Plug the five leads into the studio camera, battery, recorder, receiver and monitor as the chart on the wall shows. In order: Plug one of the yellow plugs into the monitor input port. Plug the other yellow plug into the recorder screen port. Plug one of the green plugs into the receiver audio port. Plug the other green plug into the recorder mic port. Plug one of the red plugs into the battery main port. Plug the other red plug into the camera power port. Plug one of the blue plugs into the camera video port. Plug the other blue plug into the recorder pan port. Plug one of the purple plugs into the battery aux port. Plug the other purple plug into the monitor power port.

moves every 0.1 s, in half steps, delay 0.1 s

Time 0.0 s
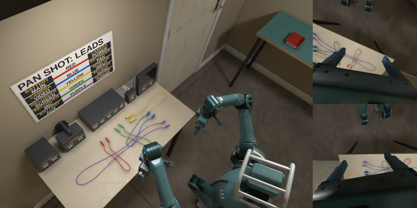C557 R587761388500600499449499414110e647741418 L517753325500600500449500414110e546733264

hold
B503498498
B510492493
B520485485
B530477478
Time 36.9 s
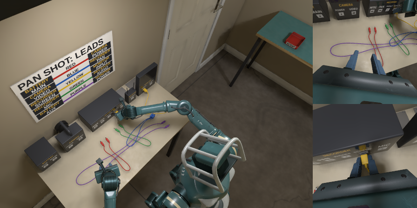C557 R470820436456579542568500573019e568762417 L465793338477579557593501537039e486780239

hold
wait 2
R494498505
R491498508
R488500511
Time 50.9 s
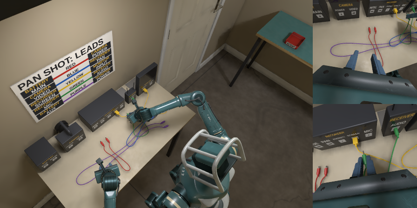C557 R490813431454579542567500574012e585750426 L465793338477579557593501537039e486780239

R474530543501502501500
R476516524
R482506516
R487500509
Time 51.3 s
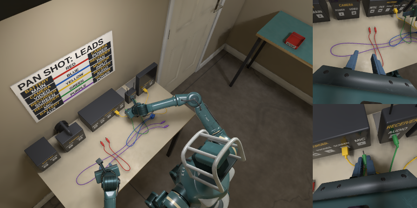C557 R485820442455579543569499573012e582757427 L465793338477579557593501537039e486780239

R490498507
R494498505
R497500503
hold
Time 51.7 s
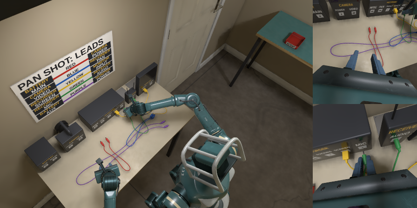C557 R483820443455579543568499573012e580758427 L465793338477579557593501537039e486780239

hold
hold
R496500504
R493502507
R493502507
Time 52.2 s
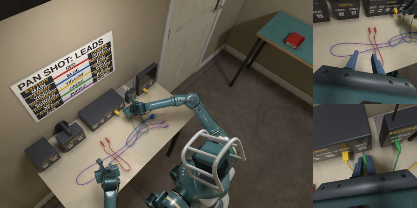C557 R482820444455578543569499573012e580759427 L465793338477579557593501537039e486780239

R494502505
R494500505
R494500505
R493498507
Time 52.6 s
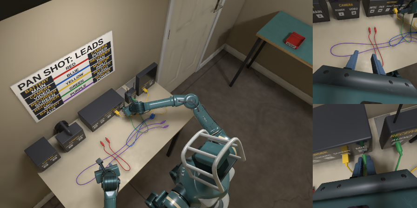C557 R481820445455579543568499573012e578760426 L465793338477579557593501537039e486780239

R493500507
R491502508
R490502509
R490502509
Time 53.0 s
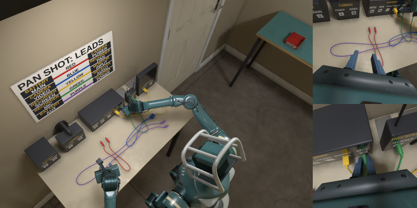C557 R480820446455579543569499573012e577761426 L465793338477579557593501537039e486780239

R490502509
R487502512
R487502515
hold
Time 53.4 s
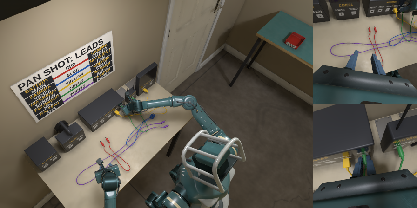C557 R478820447456579542569499573012e576762425 L465793338477579557593501537039e486780239

hold
R497502503
R501502499e504488499
R503502497
